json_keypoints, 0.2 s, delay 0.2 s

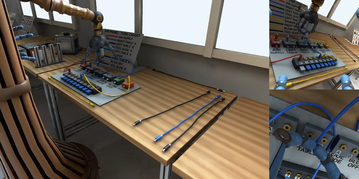R 500 75 104, 0 0 -100, -36 -93 0, 0, tips 0 -8 166, 121 0 175, 0 10 165, -127 0 172. L 123 298 244, 84 -55 2, -19 -26 95, 195, tips 0 110 179, 110 0 179, 0 -109 179, -109 0 179. Camera -220 -1006 505, 63 64 -44, 72 -70 0
{"right": {"points": [500.5, 74.8, 223.6, 503.8, 83.8, 103.5, 496.6, 65.2, 103.6], "thumb": [0.0, -8.3, 165.6], "index": [121.3, -0.2, 174.6], "middle": [0.4, 9.9, 165.5], "ring": [-127.2, 0.2, 172.2]}, "left": {"points": [22.2, 363.4, 242.1, 102.3, 269.6, 345.9, 143.0, 326.0, 142.0], "thumb": [0.0, 109.8, 178.6], "index": [110.1, 0.0, 178.6], "middle": [0.0, -109.4, 179.4], "ring": [-109.3, 0.0, 179.3]}}

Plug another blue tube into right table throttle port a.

{"right": {"thumb": [0.0, -1.7, 160.4], "index": [121.5, -0.2, 173.8], "middle": [-0.2, 1.0, 159.1], "ring": [-131.8, 0.2, 168.9]}, "left": {"points": [22.2, 363.3, 242.2, 102.3, 269.4, 345.9, 143.0, 326.0, 142.1], "thumb": [0.0, 110.3, 178.7], "index": [110.2, 0.0, 178.5], "middle": [0.0, -109.8, 179.2], "ring": [-109.9, 0.0, 179.5]}}
